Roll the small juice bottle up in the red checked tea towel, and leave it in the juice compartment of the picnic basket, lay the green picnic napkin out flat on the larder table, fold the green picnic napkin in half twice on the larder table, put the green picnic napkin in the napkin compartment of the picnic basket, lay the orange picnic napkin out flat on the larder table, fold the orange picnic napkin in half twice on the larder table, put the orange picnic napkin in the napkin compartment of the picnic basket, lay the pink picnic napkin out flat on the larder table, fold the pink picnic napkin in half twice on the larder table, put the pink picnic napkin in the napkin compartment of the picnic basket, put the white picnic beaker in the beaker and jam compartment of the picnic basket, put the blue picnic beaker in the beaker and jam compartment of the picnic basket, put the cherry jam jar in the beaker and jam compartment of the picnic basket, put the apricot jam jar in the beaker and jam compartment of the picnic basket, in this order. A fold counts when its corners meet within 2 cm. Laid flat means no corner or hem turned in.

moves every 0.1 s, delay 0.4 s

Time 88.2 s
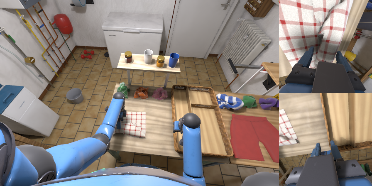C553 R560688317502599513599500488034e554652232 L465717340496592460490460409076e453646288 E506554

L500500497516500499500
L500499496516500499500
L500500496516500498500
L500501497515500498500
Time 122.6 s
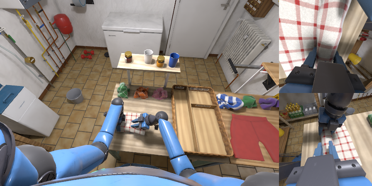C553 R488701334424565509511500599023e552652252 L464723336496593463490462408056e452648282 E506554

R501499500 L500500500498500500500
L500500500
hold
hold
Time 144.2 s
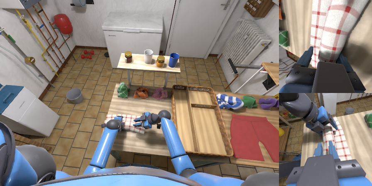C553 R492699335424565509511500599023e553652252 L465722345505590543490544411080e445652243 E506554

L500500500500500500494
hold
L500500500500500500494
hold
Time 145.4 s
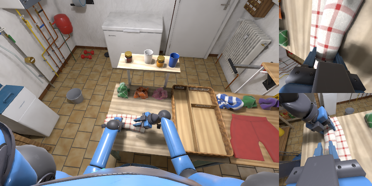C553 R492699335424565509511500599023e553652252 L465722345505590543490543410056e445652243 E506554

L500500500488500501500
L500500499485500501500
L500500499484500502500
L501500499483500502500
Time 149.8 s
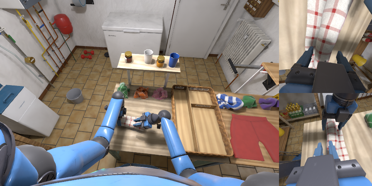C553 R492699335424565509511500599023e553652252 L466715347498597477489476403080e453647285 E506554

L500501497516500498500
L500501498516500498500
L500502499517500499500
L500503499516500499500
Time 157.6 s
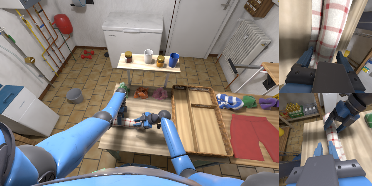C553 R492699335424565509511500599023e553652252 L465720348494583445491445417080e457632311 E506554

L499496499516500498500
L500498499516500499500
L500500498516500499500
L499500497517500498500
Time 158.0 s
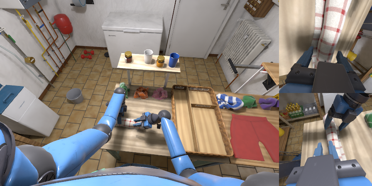C553 R492699335424565509511500599023e553652252 L465716350496593463490463408080e454643295 E506554

L499499496516500498500
L499499496515500498500
L500500497516500498500
L500500498517500499500
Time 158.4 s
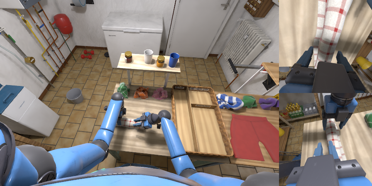C553 R492699335424565509511500599023e553652252 L465715349498599484489484402080e452648281 E506554

L500501498517500499500
L500502499516500498500
L500503500516500498500
L500504500515500499500
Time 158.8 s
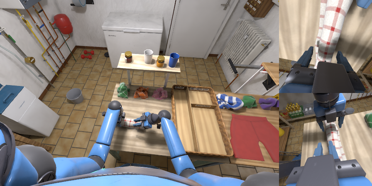C553 R492699335424565509511500599023e553652252 L465715347502599512489513401080e449652262 E506554

L500507501512500499500
L500509503509500499500
L500511505
L500510505
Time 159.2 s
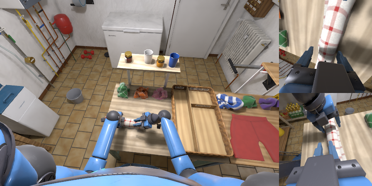C553 R492699335424565509511500599023e553652252 L465716347504594533490534406080e447653251 E506554

L500506504501500500500
hold
hold
L500500499
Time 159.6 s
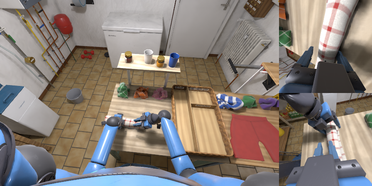C553 R492699335424565509511500599023e553652252 L465720349505590543490543410080e446652247 E506554

hold
L501501500500500500494
L501502499
L501503498
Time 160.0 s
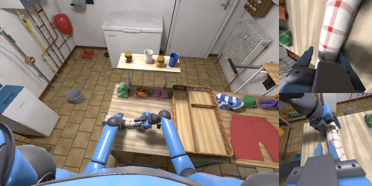C553 R492699335424565509511500599023e553652252 L465721349505590544490544411080e446652247 E506554

hold
L500500499499500500494
hold
L500500500500500500494
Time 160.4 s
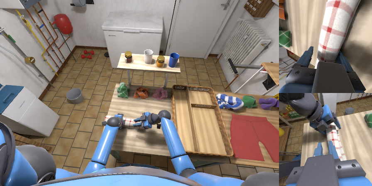C553 R492699335424565509511500599023e553652252 L465722349505590544490544411078e446652247 E506554

hold
L500500500500500500494
hold
L500499500500500500494
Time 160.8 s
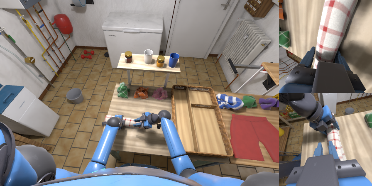C553 R492699335424565509511500599023e553652252 L465722349505590543490543410062e446652247 E506554

hold
L500500500500500500494
hold
hold
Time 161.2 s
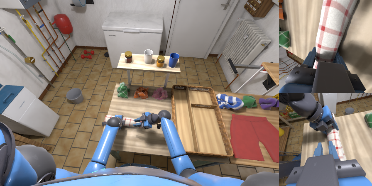C553 R492699335424565509511500599023e553652252 L465722349505590543490544411057e446652247 E506554

hold
L500499500499500500500
L500499500495500500500
L500499500492500500500
L499498500489500501500
L499498500487500502500
L500499500485500502500
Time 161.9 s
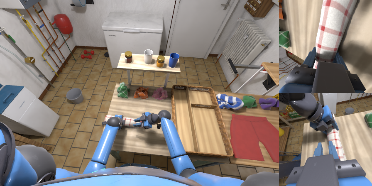C553 R492699335424565509511500599023e553652252 L465722349505591542490542410057e446652247 E506554

L501498500484500501500
L500498499483500501500
L499499499483500502500
L500498499483500502500
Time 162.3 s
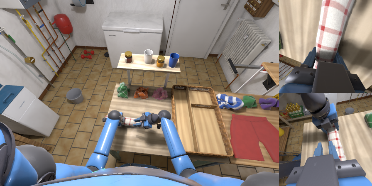C553 R492699335424565509511500599023e553652252 L465722349503597524490524404057e447653255 E506554

L500498498483500502500
L500498499483500501500
L500498499483500501500
L500499499484500502500
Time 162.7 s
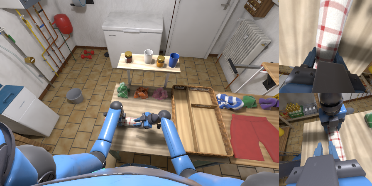C553 R492699335424565509511500599023e553652252 L465722349500600498489498401057e450651270 E506554

L500498499484500502500
L500498498484500502500
L500499499486500501500
L501499500488500501500
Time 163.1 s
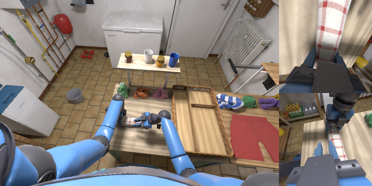C553 R492699335424565509511500599023e553652252 L465722348497595469490469406057e454645290 E506554

L501498499491500501500
L500498498495500500500
L500499499498500500500
hold
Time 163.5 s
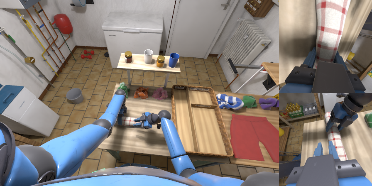C553 R492699335424565509511500599023e553652252 L465722348495586449491448415057e456635308 E506554

hold
hold
hold
R500500500500500500540 L500499499499500500523
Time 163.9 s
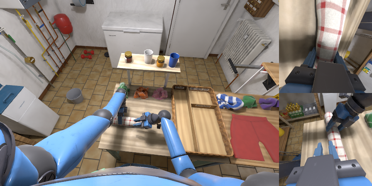C553 R492699335424565509511500599023e553652252 L465722348494583445491444417057e457631313 E506554

R500500500500500500540
R500499499500500500540
R500499499500500500540
R500500499500500500534
R500500500
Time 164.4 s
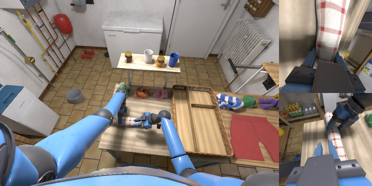C553 R492699335424565509511500599023e553652252 L465722348494583445491444417057e457630313 E506554

L500503505
hold
hold
hold
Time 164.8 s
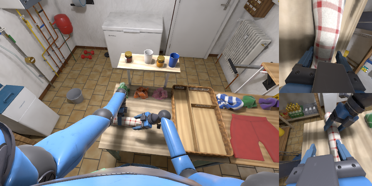C553 R492699335424565509511500599076e552652253 L465721348494582443491443418078e457631314 E506554

L500503505
hold
L501500507
R500501503 L501497509
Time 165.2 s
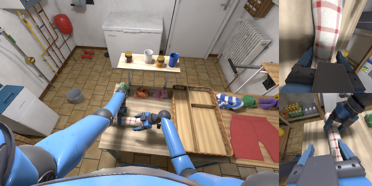C553 R492699335424565509511500599081e552652253 L465721347494582443491443419078e457630314 E506554

L500492508502500500500
R500499501500501498500 L498486507504498500500
R500498499501501496500 L495481504506496501500
R501497498502501495500 L491479502509495502500
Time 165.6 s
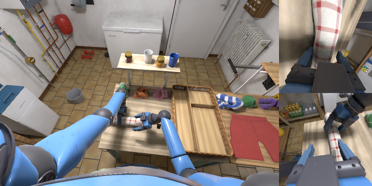C553 R492699335424565509511500599081e553652253 L465721348494583444491444418080e457630314 E506554

R501498499502501494500 L488478501511493502500
R501499501502501493500 L486477501512492502500
R501499502502502492500 L485476501513491502500
R501498502503502491500 L485477500514490502500
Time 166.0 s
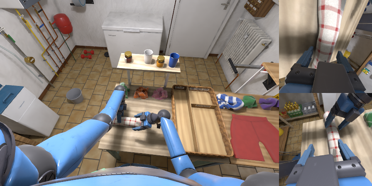C554 R492699335426567509512499599081e552652251 L464715351495586449494448415080e455635307 E506554

R500498501503501491500 L484479498513490503500
R497499501503501492500 L483482497511488502500
R494500502503502492500 L482485497509486501500
R492501503503502491500 L483489497507485501500
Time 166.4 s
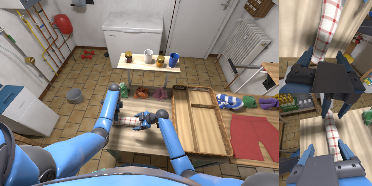C553 R492699336434574513514495599081e552652251 L459705352498594465506466406080e451644293 E506554

R491501504502502490500 L484492497506485501500
R490501504502502490500 L484493497506484501500
R490501504503502491500 L484493498507484501500
R491502504503502491500 L484492497507484501500
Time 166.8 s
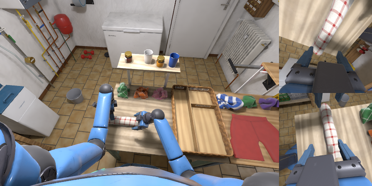C553 R491698337446582519515488598081e551652252 L450695351501599484527484405080e448649280 E506554

R491502504503501491500 L483492496506484500500
R490501504503501491500 L483492498506484500500
R490502503503502491500 L484492498506484500500
R490503504503502491500 L484493498506484500500
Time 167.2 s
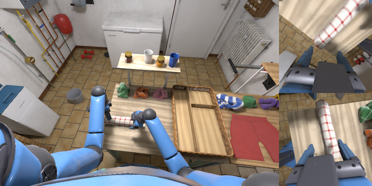C553 R487699338458588523516482597081e549652254 L444693350502600493547493412080e446650275 E506554

R490504504502502491500 L485495497505484500500
R488505503502501492500 L488497496504484499500
R487507503502501492500 L489498496504484498500
R487507503503501492500 L489499495503483498500
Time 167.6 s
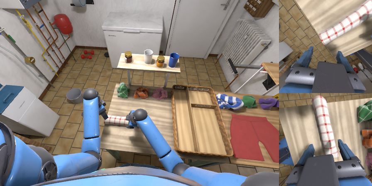C553 R482700340473592528515475596081e543651259 L436689349503600505570502428080e445651269 E506554

R486507503503501493500 L489499495503483498500
R486508503502502493500 L490499495503483497500
R486508503502502493500 L491500495503484497500
R487508503502501493500 L490500495503484498500
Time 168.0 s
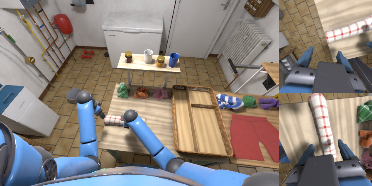C553 R477703342484594531514471595081e538649262 L431687348503599512584504446080e445652266 E506554

R488507503502501493500 L491500496503485498500
R490505502502501495500 L493500496502488498500
R493503502501501497500 L495499497501492499500
R497502501 L498499498501496499500
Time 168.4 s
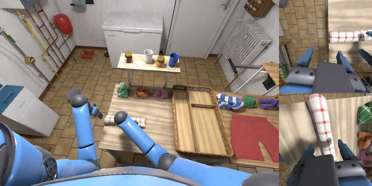C553 R471706343496594535513466593081e531646266 L426687345503599517595502469080e445652262 E506554

L499500499
R500500499
hold
hold
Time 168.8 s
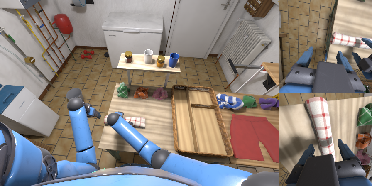C553 R467709345504593537511463592081e524643270 L423687344502598520599500488080e446653259 E506554

R500501500500500499500
R500502501
R500503502
R501506503
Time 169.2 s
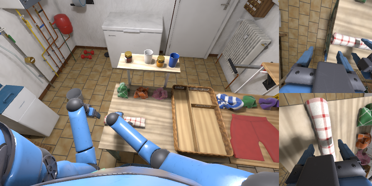C553 R467709345504593537511463592081e524643270 L422687343503598521599499489080e446653259 E506554

R502510504499500500500
R501513505
R500515506499500501500
R500516506
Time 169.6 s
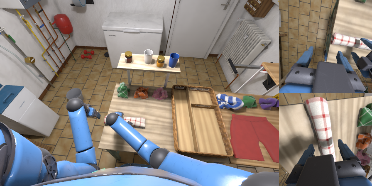C553 R467710345505593537511463592081e523642271 L422687343503598521599499489080e446653259 E506554

R500516505499500500500
R501515505
R501511504499500500500
R500507503
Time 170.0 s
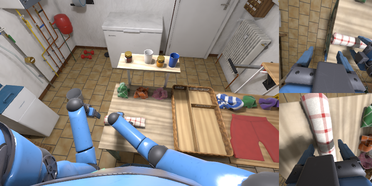C553 R467717348504593536511464593081e521641273 L422687343503598521599500489080e446653259 E506554

R500504501
hold
hold
hold
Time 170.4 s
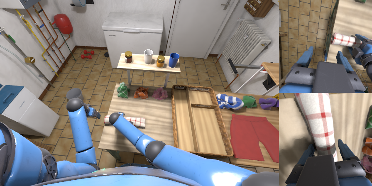C553 R467723350505594534511465593081e518637278 L422687343503598521599500489080e446653259 E506554

hold
R501500500500499500491
hold
R500500500
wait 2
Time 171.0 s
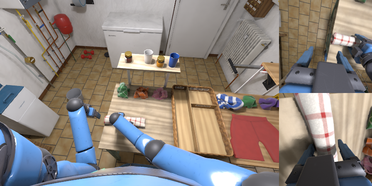C553 R467723350504594534510465593081e518637278 L422687343503598521599499489080e446653259 E506554

R500499500500501500491
hold
R500500500500500500491
hold
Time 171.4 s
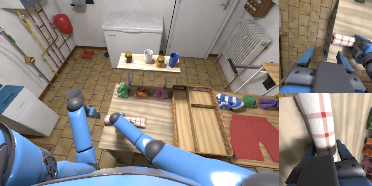C553 R467723350504594534510465593072e518637278 L422687343503598521599500489080e446653259 E506554

R500500500500500500491
hold
hold
hold
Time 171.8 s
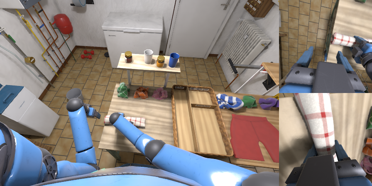C553 R467723350505594534511465593057e518637278 L422687343503598521599499489080e446653259 E506554

hold
R500499500
R500498500499500500500
R500493500498500500500
R500486500498500501500
R501480499496500501500
R502474498495500501500 L501499499
R506472498495502501500
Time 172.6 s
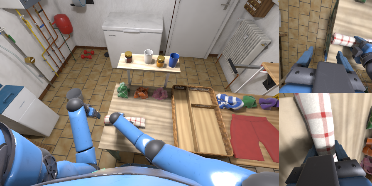C553 R467723350505594533511466593057e518637278 L422687343503598521599499489080e446653259 E506554

R513474498495504501500
R521477498495507501500
R528480497495510502500
R533481497496511502500
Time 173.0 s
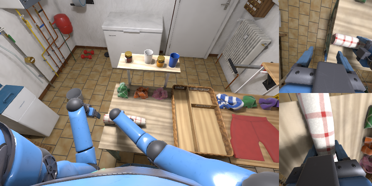C553 R468714349503596527512473596057e521639277 L422687343503598521599499489080e446653258 E506554

R535481497496512502500
R536481498495513502500
R536481499495513502500
R537483499496513502500
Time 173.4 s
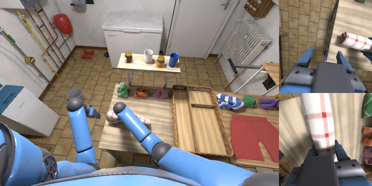C553 R477706348503598519522481596057e527642276 L422687343503598521599499489080e446653258 E506554

R539486499497514501500
R539491500497515501500
R539495501498515501500
R539496502499516500500
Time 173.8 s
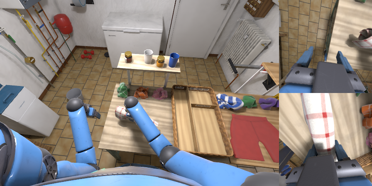C553 R492698347502599512541489591057e535645273 L422687343503598521599499489080e446652259 E506554

R538496501498516500500
R536496501499516501500
R536498501499515501500
R537498501498515500500
